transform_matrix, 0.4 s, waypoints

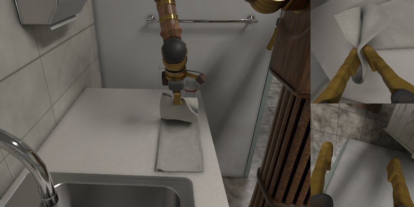R 363 23 256, -1 0 -100, 0 100 0, 100. L 34 490 155, 35 -9 -93, -94 0 -35, 4. Camera -712 521 538, 88 6 -47, 6 -100 -1
right matrix: -1.000 -0.001 -0.006 0.363 -0.001 1.000 -0.001 0.023 0.006 -0.001 -1.000 0.256; gripper: 0.100
left matrix: -0.037 -0.936 0.351 0.034 -0.996 0.005 -0.091 0.490 0.084 -0.353 -0.932 0.155; gripper: 0.004

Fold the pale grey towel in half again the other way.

right matrix: -1.000 -0.001 -0.003 0.363 -0.001 1.000 -0.001 0.023 0.003 -0.001 -1.000 0.256
left matrix: -0.014 -0.911 0.411 -0.050 -1.000 0.004 -0.025 0.491 0.021 -0.411 -0.911 0.116; gripper: 0.000
